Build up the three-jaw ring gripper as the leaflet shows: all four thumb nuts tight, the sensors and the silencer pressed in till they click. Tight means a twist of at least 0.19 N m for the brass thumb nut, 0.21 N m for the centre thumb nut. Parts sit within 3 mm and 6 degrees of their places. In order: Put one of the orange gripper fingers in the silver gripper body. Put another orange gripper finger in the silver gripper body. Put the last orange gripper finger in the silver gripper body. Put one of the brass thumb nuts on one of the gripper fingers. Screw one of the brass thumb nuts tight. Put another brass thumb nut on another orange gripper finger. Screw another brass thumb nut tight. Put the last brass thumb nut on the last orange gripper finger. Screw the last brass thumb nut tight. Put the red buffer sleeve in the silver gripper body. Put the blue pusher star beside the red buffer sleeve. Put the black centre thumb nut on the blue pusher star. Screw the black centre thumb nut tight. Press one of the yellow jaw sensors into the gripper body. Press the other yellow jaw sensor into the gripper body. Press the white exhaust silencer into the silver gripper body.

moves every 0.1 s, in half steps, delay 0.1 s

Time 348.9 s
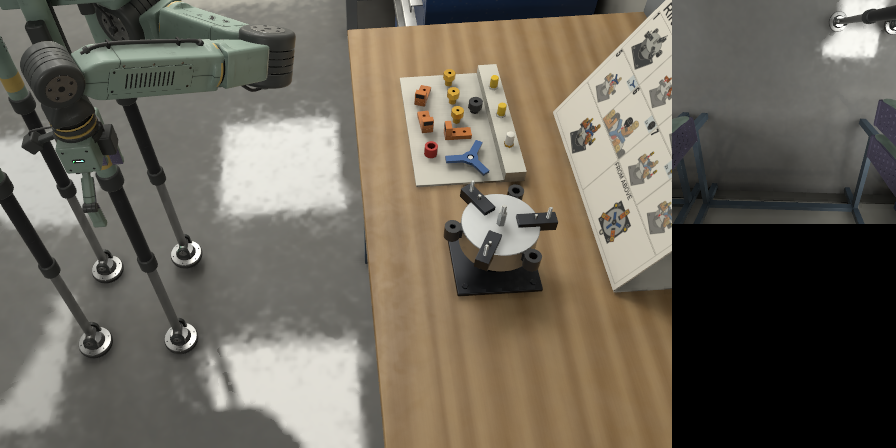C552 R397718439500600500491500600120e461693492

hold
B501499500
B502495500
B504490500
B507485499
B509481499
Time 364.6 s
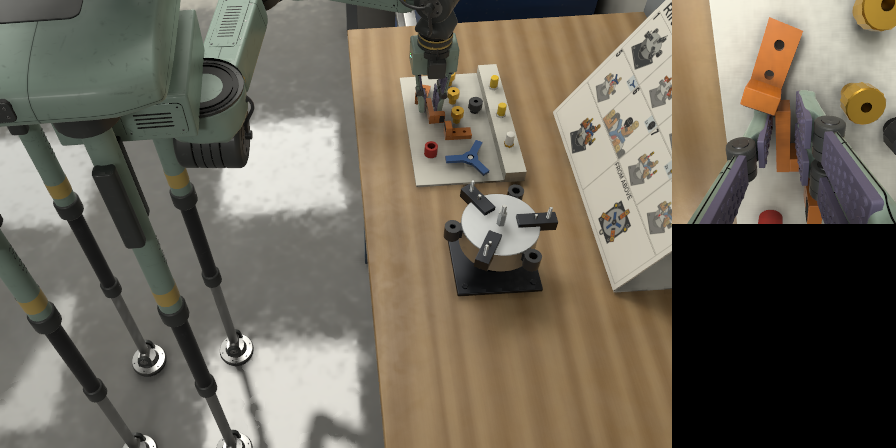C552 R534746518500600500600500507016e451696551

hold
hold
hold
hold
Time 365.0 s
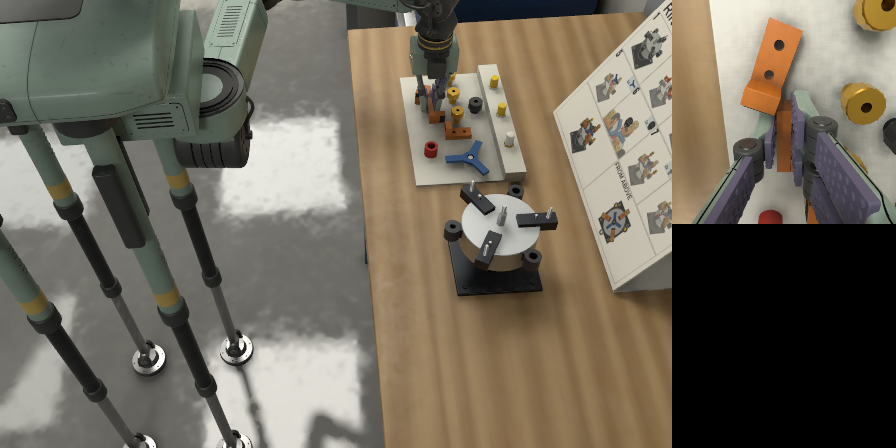C552 R534746518500600500600500507010e451696551

hold
hold
hold
R500482500
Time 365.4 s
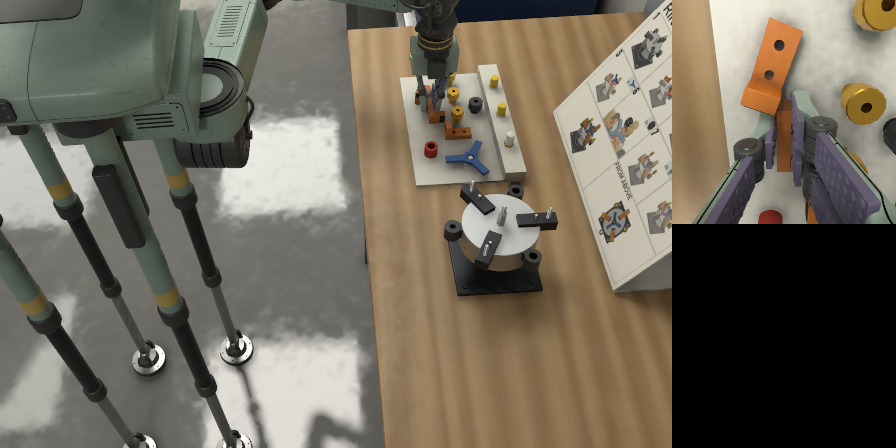C552 R534746518500600500600500507009e451696551

R500462500
R496436499
R486422499e493460493
R454430495e464460495
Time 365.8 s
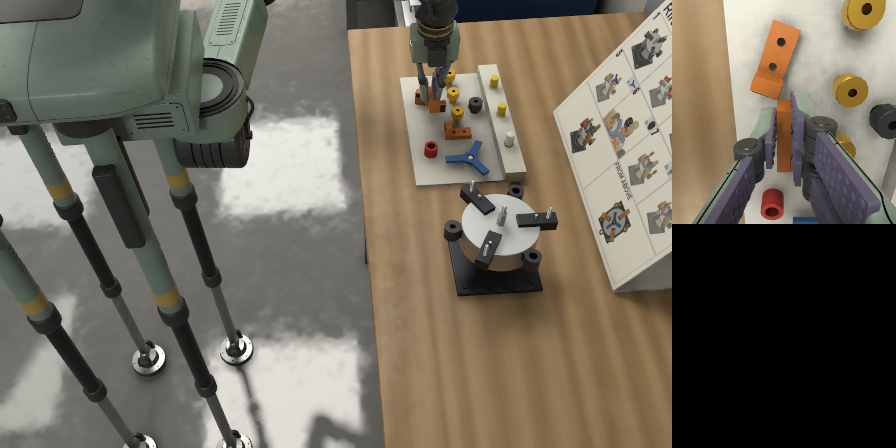C552 R534737518500600500600500507009e451693551

R420452491e425456496
R400490489e399466495
R400520489e399492497
R430554491e435522502
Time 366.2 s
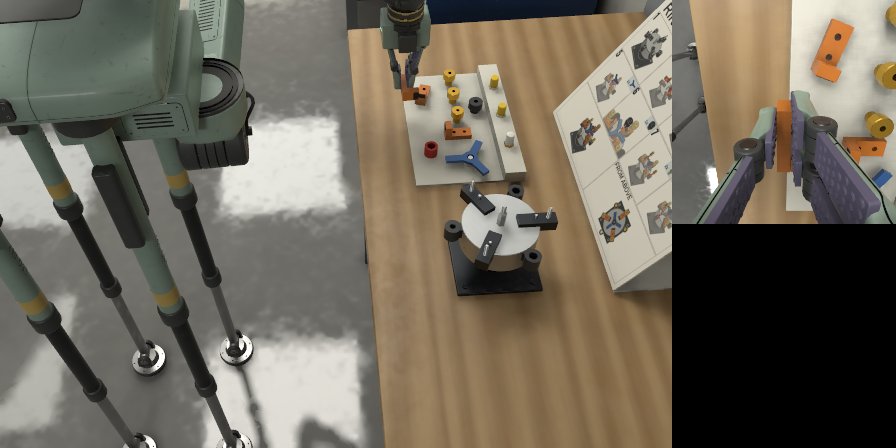C552 R518730516501600501600499507009e437685549

R466574496e468536506
R490570498
R496548499
R498524500
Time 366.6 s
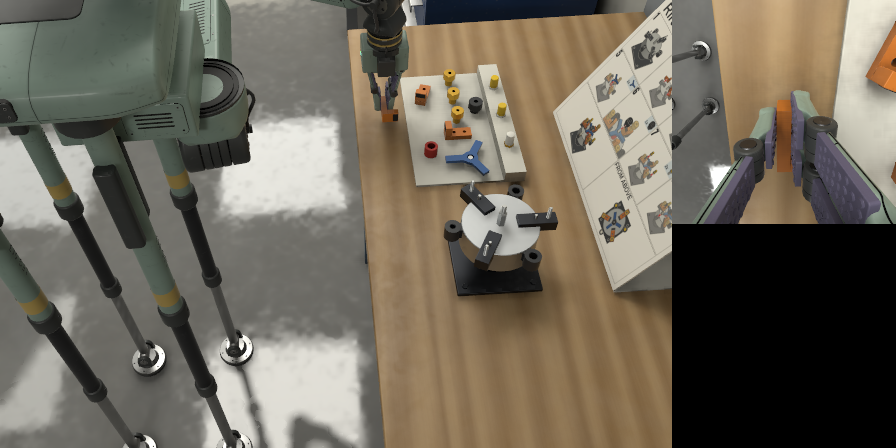C552 R511743515500600500600500507009e428690550

hold
hold
hold
R500504500
R500512500
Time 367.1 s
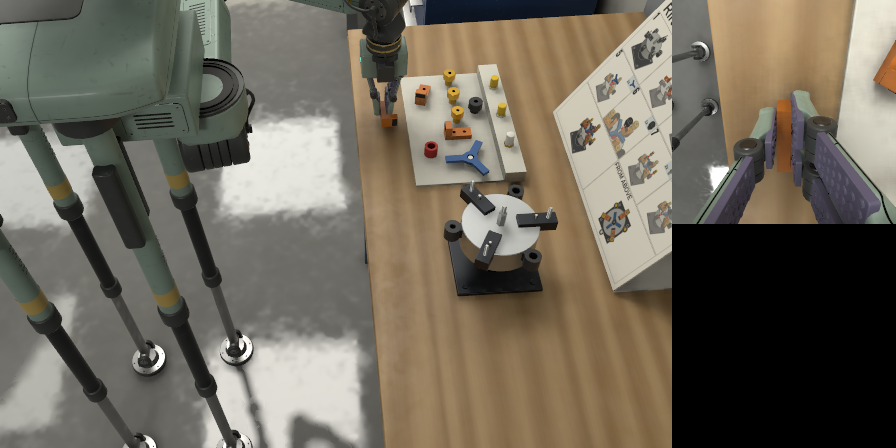C552 R511745515500600500600500507009e428692550

R500516500
R500514500500498500500
hold
hold
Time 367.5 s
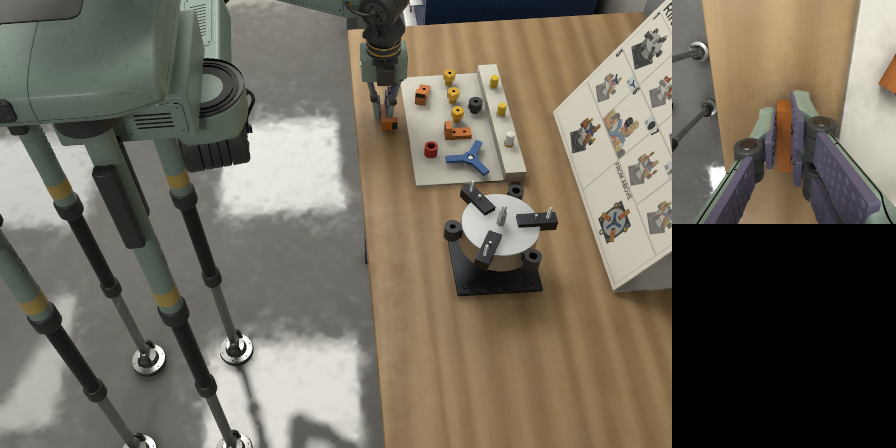C552 R511747515500600500600500507009e428693551

hold
R498500500500500500510
hold
R500500500
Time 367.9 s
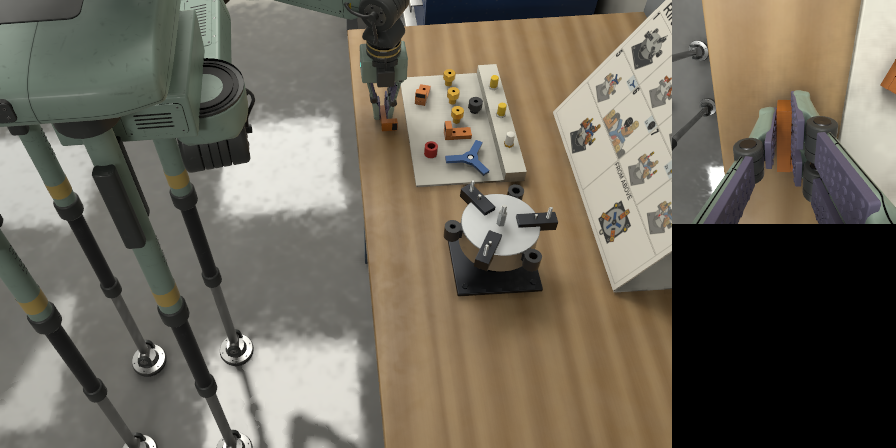C552 R511748515500600500600500508011e428694551

hold
R500492500
R500476500
R500460500e501474494
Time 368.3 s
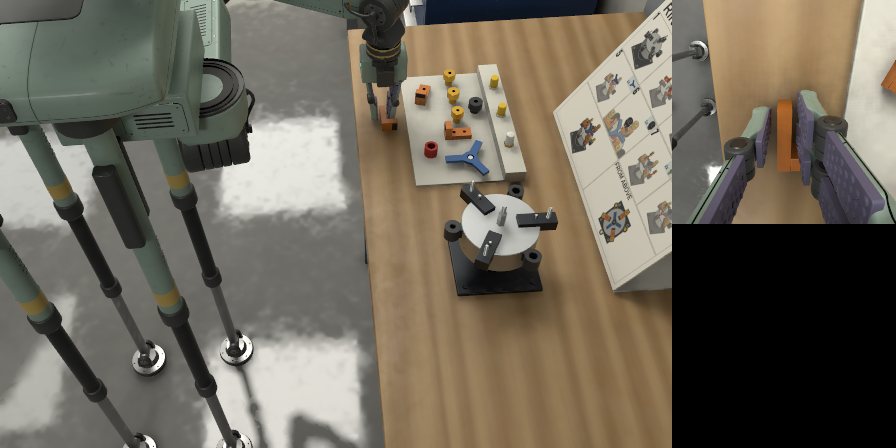C552 R511747515500600500600500508019e428693551

R500450500
R500458500
R500478500
hold
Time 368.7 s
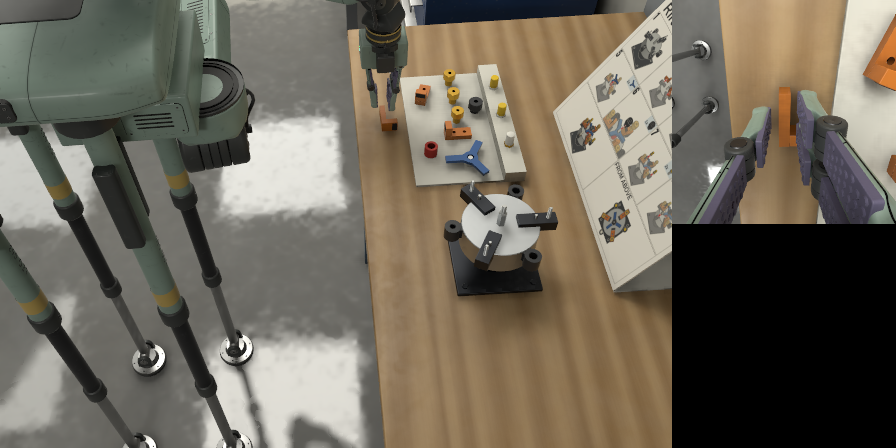C552 R511738515500600500600500508019e428689550

hold
R504498499500494502505
R507494495501486506500
R511494494502470513500
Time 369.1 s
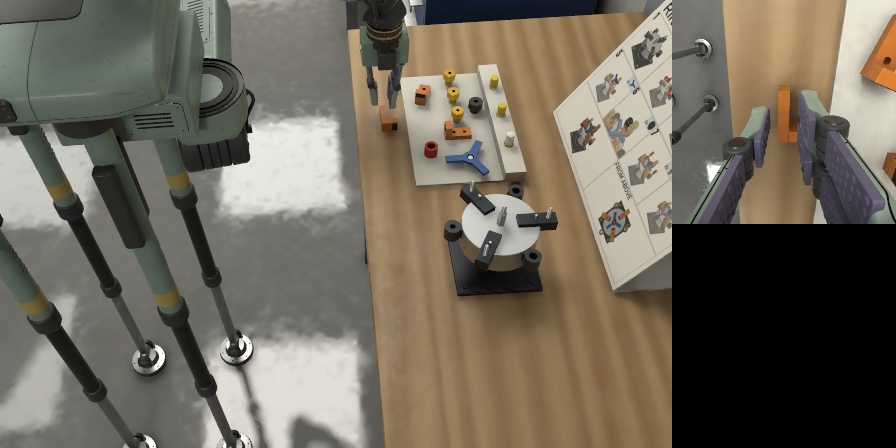C552 R511738515499600500599501511024e428688550

R511496494501458516500e540462491
R513498494504448521500e549454487
R514498492506442523500e556454484
R514498488510438524500e560456483
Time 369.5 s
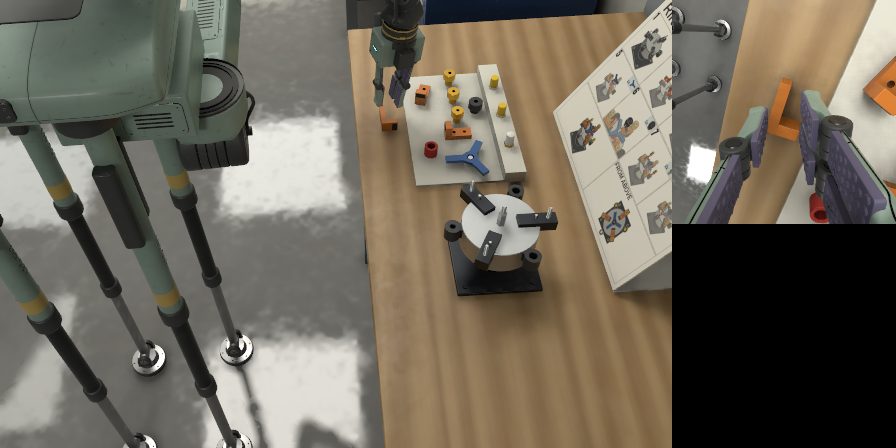C552 R514737514486599499590513541024e436681548

R514498490512440525500e558466482
R514498490514440525500e563492489
R516500491516440523500e561498489
R516500491520442524500
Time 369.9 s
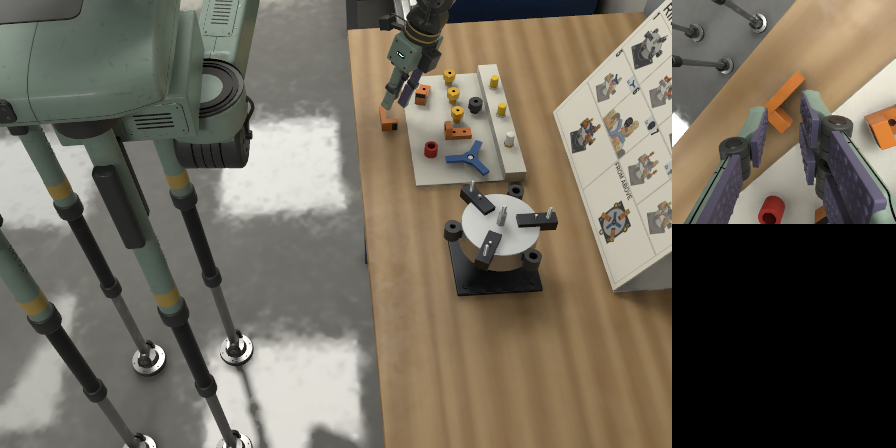C552 R517736512469595498562522576024e449675545

R514500490524442525500
R514500490526444525500
R514500492526444525500e559476470
R514500492526450523500
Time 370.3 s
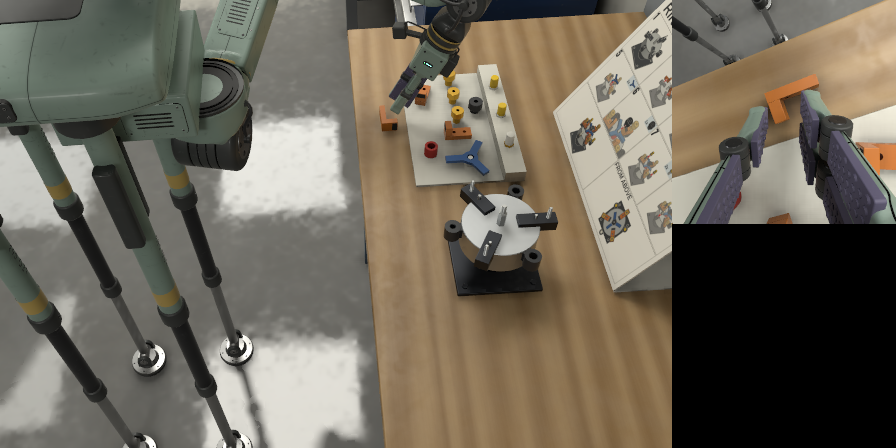C552 R520736510454589497523515596024e462672541

R512502492525458521500e546498480
R509506494518472514500e534518494
R509508496511484508500e522522502
R507504497506494503500e512514502
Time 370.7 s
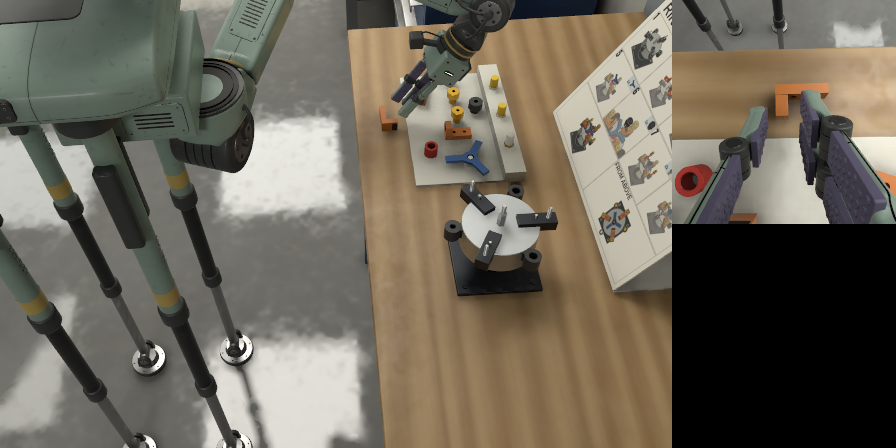C552 R522737509443582496495501600024e471671537

R502502498502498500500
R500500500
hold
R498500500
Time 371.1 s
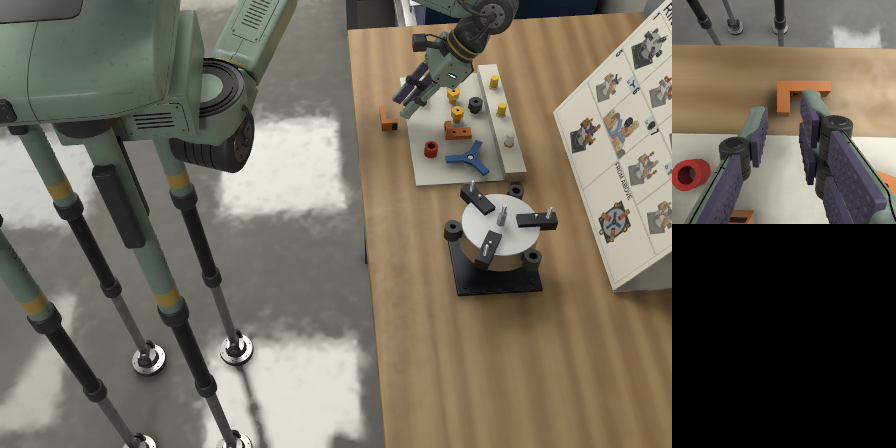C552 R523737508443582496493500600024e473673538

R494508499
R488516500
R482524499
R480528498
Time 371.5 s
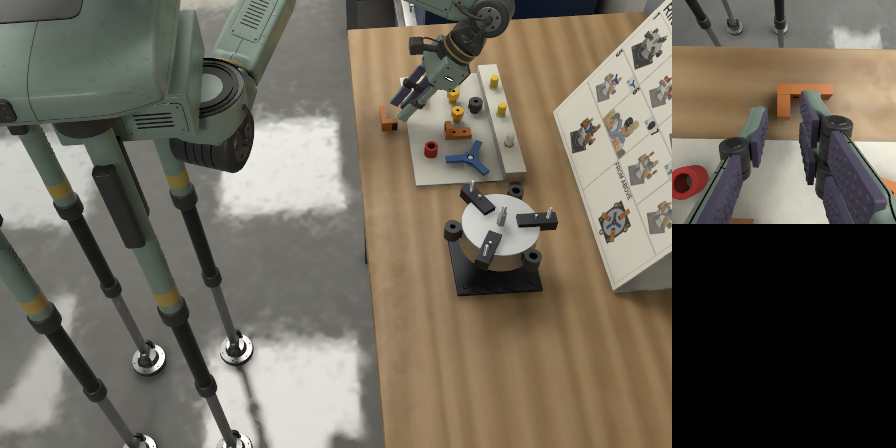C552 R521740508443582496493500600024e472673538

R482526499
R486520499
R492510500
hold
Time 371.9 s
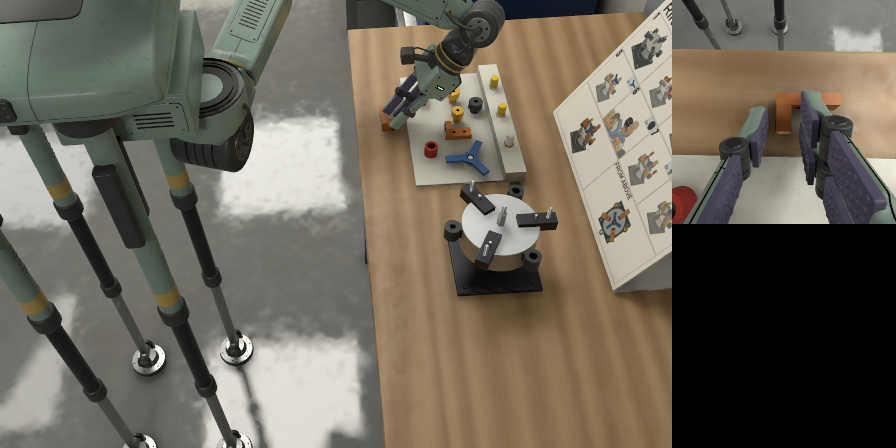C552 R517744508443582496493500600024e469675540

R500500500
R500500500500500500476
hold
hold
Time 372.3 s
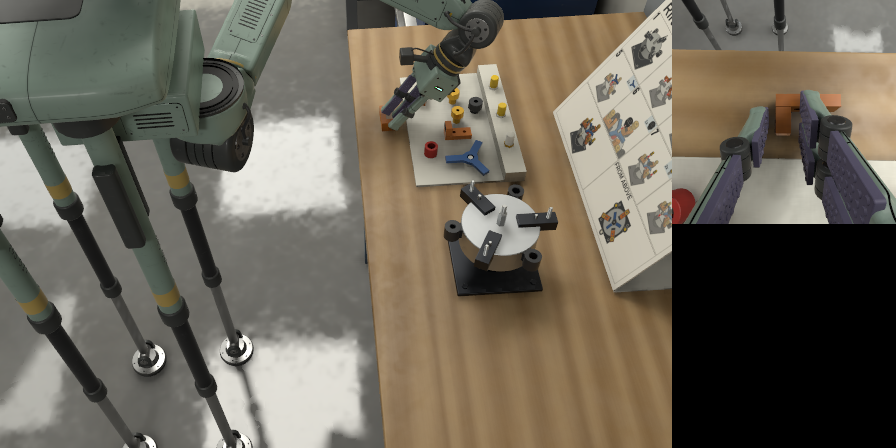C552 R517745508443582496493500600021e469676540

hold
hold
hold
hold
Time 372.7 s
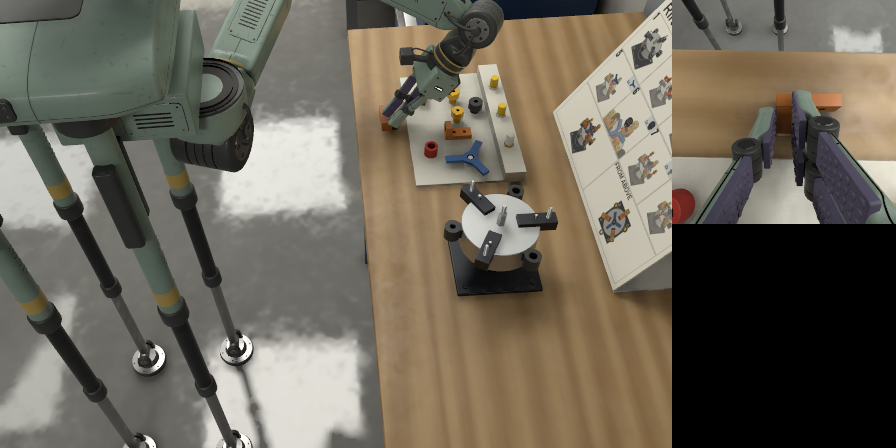C552 R517745508443582496493500600011e469676540

hold
hold
hold
R500484500
R500462500e494476491
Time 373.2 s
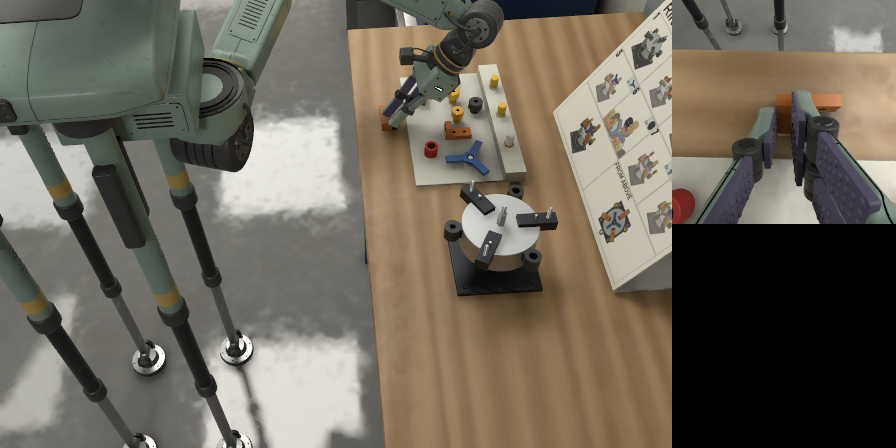C552 R517745508443582496493500600011e469676540

R500434500e488462486
R500412500e487456483
R500396500498500500500e486464487
R500408500
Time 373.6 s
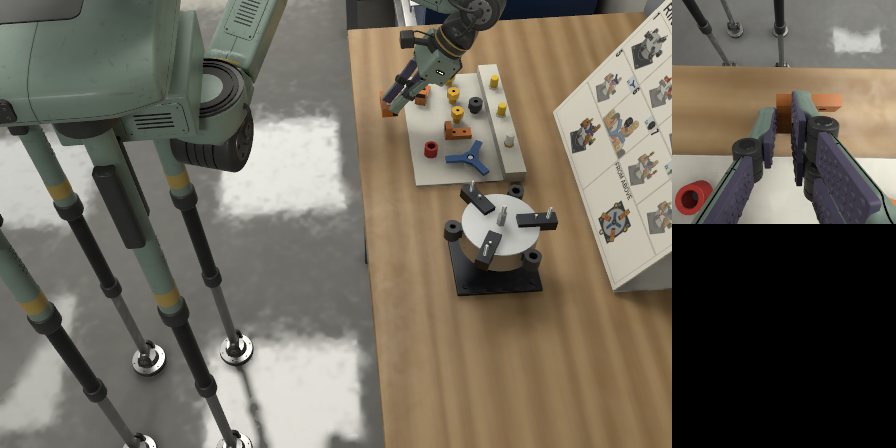C552 R517733508443582496493500600011e467669538

R500450500
R500486500
hold
hold
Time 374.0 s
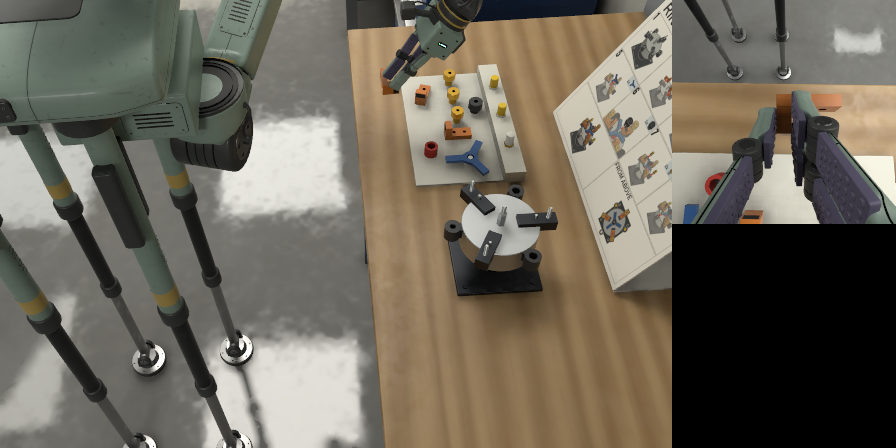C552 R517721508443582495493501600011e465665537

R506498491494504497500
R512496480485510493500
R521490465476516489500
R529486453468520486500
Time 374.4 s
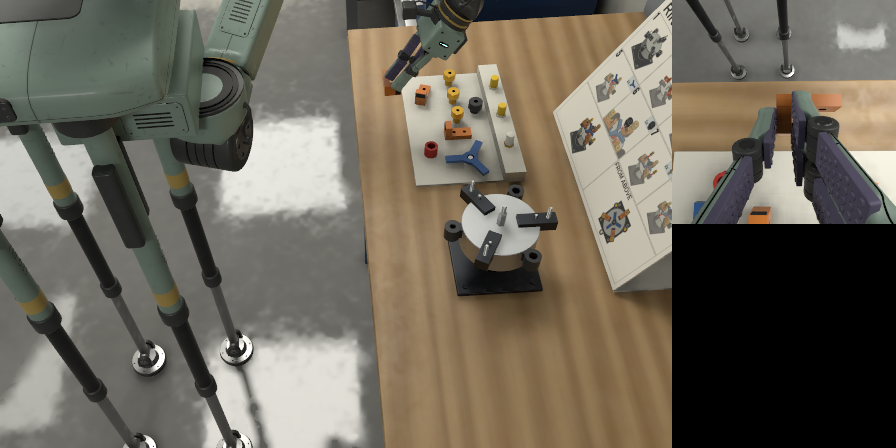C552 R519720506445583494496505600011e466666537

R535484445463522483500e517526507
R538482440459526480500e517530507
R538480438460526476500e519534508
R536482438460526474500e521538508
